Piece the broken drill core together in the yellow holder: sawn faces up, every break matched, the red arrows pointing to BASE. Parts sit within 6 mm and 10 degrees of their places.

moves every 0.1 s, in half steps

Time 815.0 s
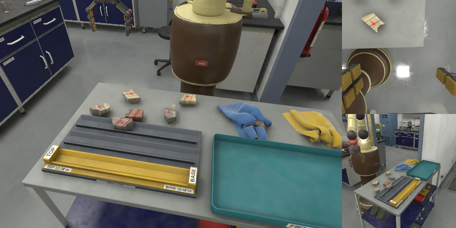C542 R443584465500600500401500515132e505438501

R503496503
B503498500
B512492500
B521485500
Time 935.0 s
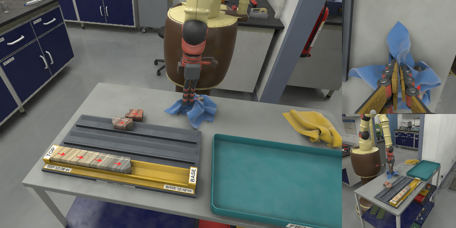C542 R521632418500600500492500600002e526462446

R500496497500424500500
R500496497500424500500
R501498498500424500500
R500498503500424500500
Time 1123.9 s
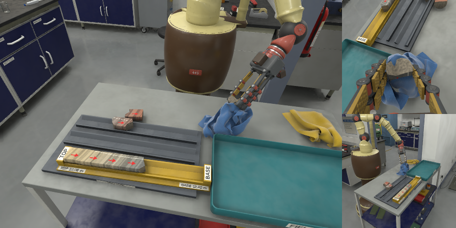C542 R561612394442571460468524591049e564485481

R506532502496514499500
R502536501
R499534502
R497534503
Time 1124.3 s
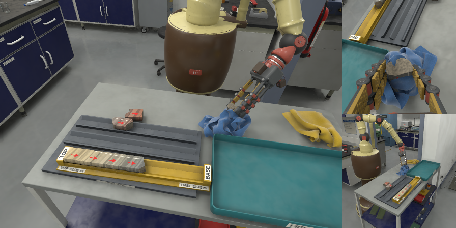C542 R562621394439570463474526593049e567491476

R496532502
R500530500
R502526501
R500514503
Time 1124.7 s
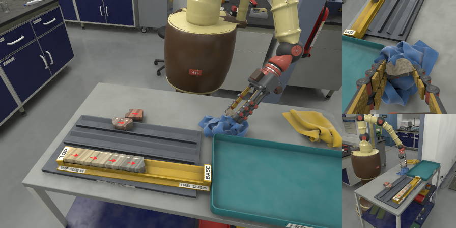C542 R562628394439570463473526593049e569495474

Re526480459
R497496503
Re524482465
R499496502500502500500
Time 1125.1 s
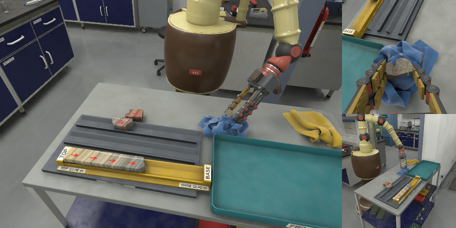C542 R562628394440570463473526593049e570494472

hold
hold
hold
R497498503
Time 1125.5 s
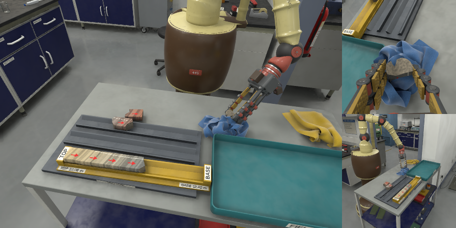C542 R562628394439571463474526593049e571494471

R497502503
R499504504
R500504503
R500504503
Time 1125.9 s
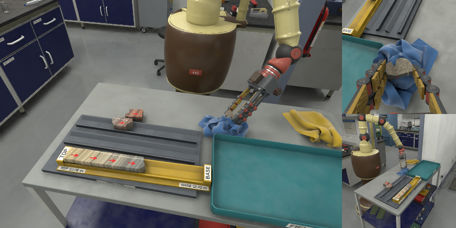C542 R562630394439570463474526593049e571494470

R497506503
R497506503
R499506502
R499504502
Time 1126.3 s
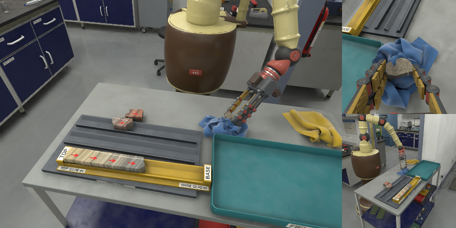C542 R562632394439570463474526593049e572496470

R499506502
Re514502483
hold
R499496502500500500500
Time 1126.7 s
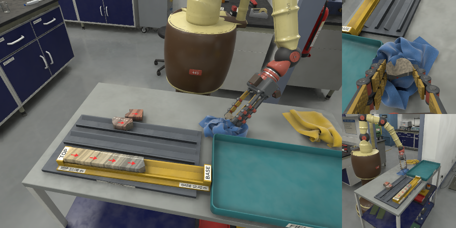C542 R563632394439570463474527593049e573496469

R497496503
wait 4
R497498503500500500505
hold
hold
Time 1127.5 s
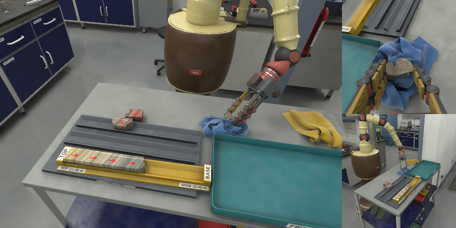C542 R562632394439570463474527593049e572496469

R497498500
hold
hold
R497500503
R499502502
